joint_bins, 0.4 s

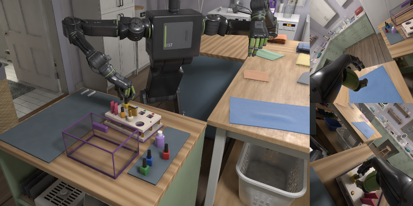R joints 48 98 -65 120 122 -51 -63, 312 -332 114, 0 2 -100, 34 94 2, 19, tips 15 29 124, 25 62 126, 7 63 125, -10 43 57, -22 41 52. L joints 77 68 -41 124 88 -91 29, 400 249 325, 1 0 -100, -91 42 -1, 32, tips 15 -23 124, 24 -70 125, 7 -70 125, -10 -41 66, -21 -39 60. Torso joints 471. Base. Camera 1366 -479 698, -83 23 -50, 26 96 1

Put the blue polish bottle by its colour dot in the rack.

129 128 129 129 128 127 129 65 128 130 129 128 127 128 128 127 128 128 127 132 128 127 131 128 128 128 128 128 128 128 86 128 128 128 128 128 128 128 128 128 128 128 128 128 128 128 128 128 128 128
